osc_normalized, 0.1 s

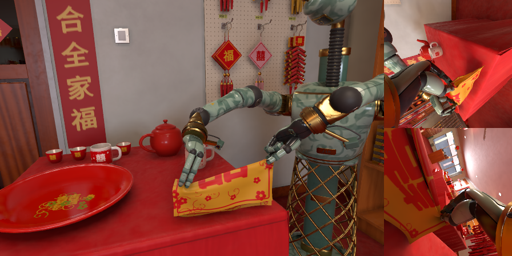R 645 -271 98, 54 -10 -84, 73 55 40, 0, tips 11 30 104, 18 38 104, 4 38 105. L 514 -121 126, 65 -42 -63, 65 73 19, 0, tips 10 -35 103, 14 -44 105, 6 -38 53. Camera 1044 -22 327, -85 -48 -22, -49 87 -3

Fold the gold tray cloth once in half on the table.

[0.000, 0.000, 0.000, 0.000, 0.000, 0.000, 1.00, 0.000, 0.000, 0.000, 0.000, 0.000, 0.000, 0.000, 0.000, 0.000, 0.000, 0.000, 0.000, 0.000, 0.000, 0.000, 1.00, 0.000, 0.000, 0.000, 0.000, 0.000, 0.000, 0.000, 0.000, 0.000]
